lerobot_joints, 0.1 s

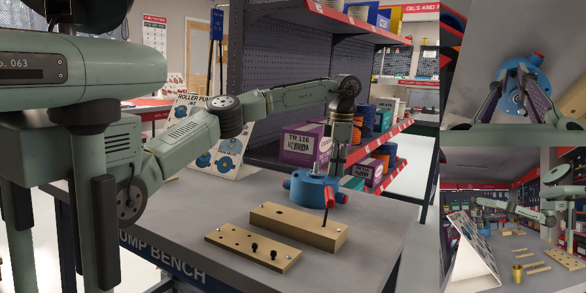R joints -1 112 96 43 -109 -102 -162, 840 -245 99, 0 0 -100, -87 -49 0, 18. Torso joints 593. Base. Camera -161 -561 399, 78 58 -24, 61 -79 3
{"j1.pos": -1.0, "j2.pos": 111.8, "j3.pos": 96.1, "j4.pos": 43.5, "j5.pos": -109.4, "j6.pos": -101.5, "j7.pos": -162.3, "grip.pos": 15, "t1.pos": 592.5, "forward.pos": 0.0, "left.pos": 0.0, "turn_left.pos": 0.0}

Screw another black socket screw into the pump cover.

{"j1.pos": -1.0, "j2.pos": 111.7, "j3.pos": 96.1, "j4.pos": 43.7, "j5.pos": -109.3, "j6.pos": -101.4, "j7.pos": -165.7, "grip.pos": 15, "t1.pos": 592.5, "forward.pos": 0.1, "left.pos": 0.0, "turn_left.pos": 0.0}
